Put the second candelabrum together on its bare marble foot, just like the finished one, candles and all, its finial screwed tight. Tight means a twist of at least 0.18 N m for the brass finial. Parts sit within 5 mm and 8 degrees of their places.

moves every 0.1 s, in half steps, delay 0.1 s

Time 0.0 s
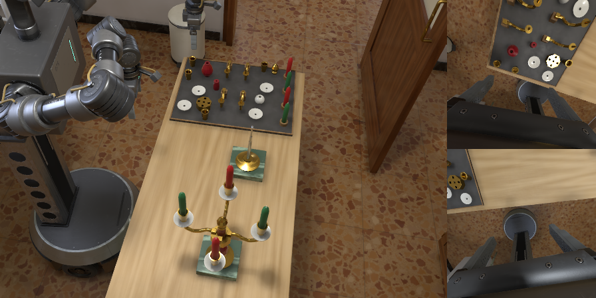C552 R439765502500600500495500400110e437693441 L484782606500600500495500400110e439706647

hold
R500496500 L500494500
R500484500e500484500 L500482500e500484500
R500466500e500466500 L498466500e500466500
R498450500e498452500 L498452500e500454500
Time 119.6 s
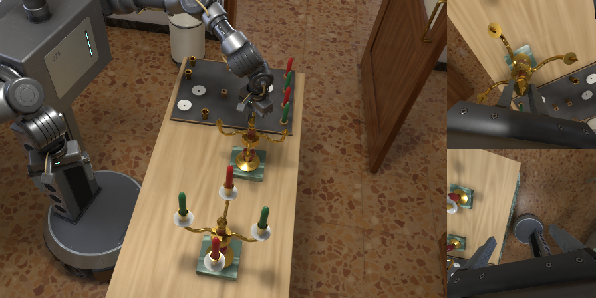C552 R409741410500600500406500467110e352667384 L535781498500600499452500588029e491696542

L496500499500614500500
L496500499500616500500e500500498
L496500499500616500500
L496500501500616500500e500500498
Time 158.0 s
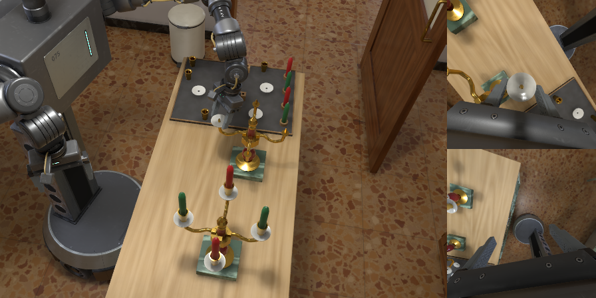C552 R409741410500600500406500467110e352667384 L507786502478596483445502584057e500701570

hold
hold
L498496500
L498476502
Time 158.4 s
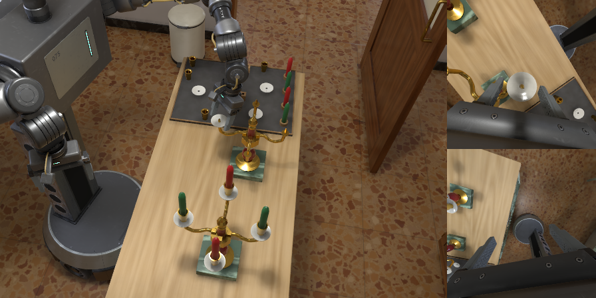C552 R409741410500600500406500467110e352667384 L507786502478596483445502584072e500701570

L501456508
L504462540
L505484576
L505508604e501496593
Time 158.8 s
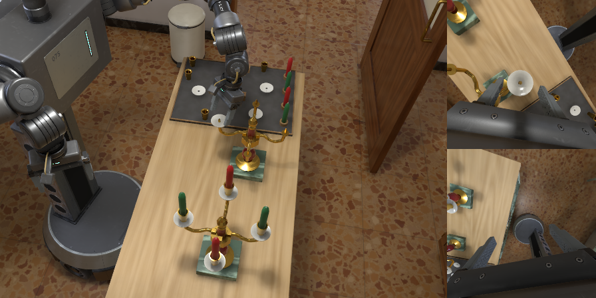C552 R409741409500600500406500467110e352667384 L507780505479596483445502584072e500697573

L502522611500500502500
L496534612
L491540608
L487544605
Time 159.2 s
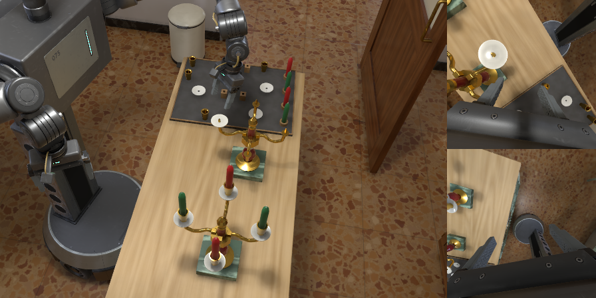C552 R409741410500600500406500467110e352667384 L507785529478596483445502583072e499700598

L485548605
L479552604502500502500
L474552603e474524585
L472552599
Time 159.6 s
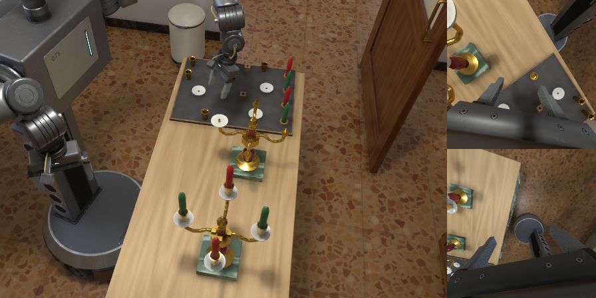C552 R409741410500600500406500467110e352667384 L505793548478596484445501583072e496705612

L468554598
L465556596
L465560592
L464562586
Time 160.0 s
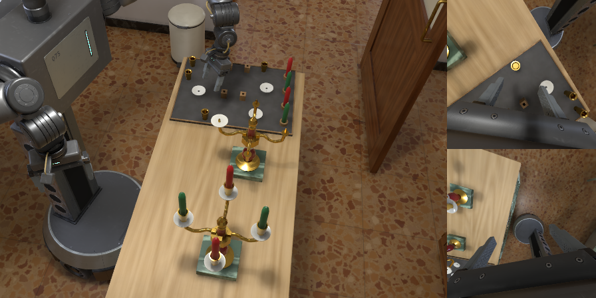C552 R409741410500600500406500467110e352667384 L498804568477596484445501584072e489711628

L461566580e458544563
L460568572
L463570566502500502500
L473562548
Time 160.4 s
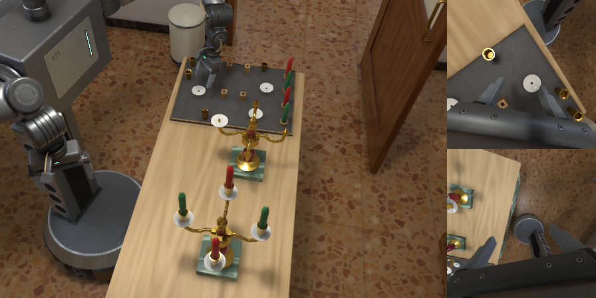C552 R409741410500600500406500467110e352667384 L491818584477596484445501584072e481719641

L486548528500500500500
L493528511
hold
hold
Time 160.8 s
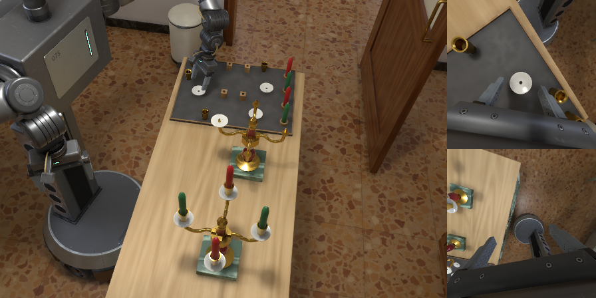C552 R409741410500600500406500467110e352667384 L487828591477596484445500584072e478724644

hold
L500526502
L499552504
L498556502
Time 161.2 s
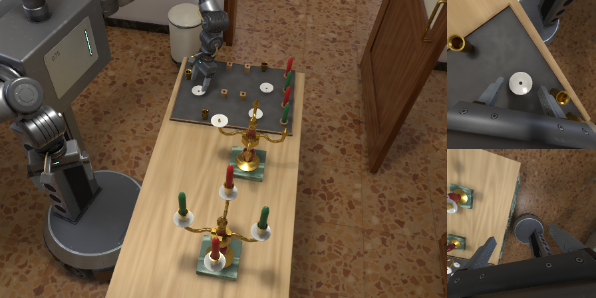C552 R409741410500600500406500467110e352667384 L486833592477596485445500584072e479726643

L502542500
L502526500
L500514500
L500506500
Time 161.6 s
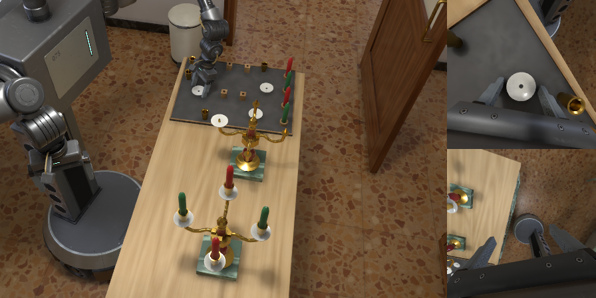C552 R409741410500600500406500467110e352667384 L487839592477596484445500584072e481729641

hold
hold
L500500500500500500472
hold
